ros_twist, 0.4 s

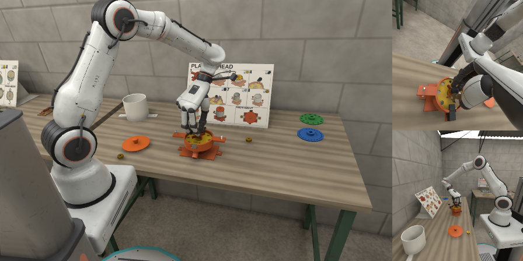R 391 -308 108, 0 0 -100, -82 57 1, 15, tips 18 46 176, 35 82 178, 8 82 178, -14 61 79, -31 59 72. Base. Camera -460 -455 627, 84 15 -52, 13 -99 -7

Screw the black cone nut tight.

twist: {linear: {x: -0.002, y: 0.000, z: 0.001}, angular: {x: 0.00, y: 0.00, z: -0.01}}
gripper: {position: 0.025}
thumb: {thumb_x: -0.006, thumb_y: -0.028, thumb_z: 0.004}
index: {index_x: 0.004, index_y: 0.021, index_z: 0.004}
middle: {middle_x: 0.000, middle_y: 0.021, middle_z: 0.003}
ring: {ring_x: 0.000, ring_y: 0.000, ring_z: 0.000}
little: {little_x: 0.000, little_y: 0.000, little_z: 0.000}
cmd_vel: {linear: {x: 0.000, y: 0.000}, angular: {z: 0.000}}
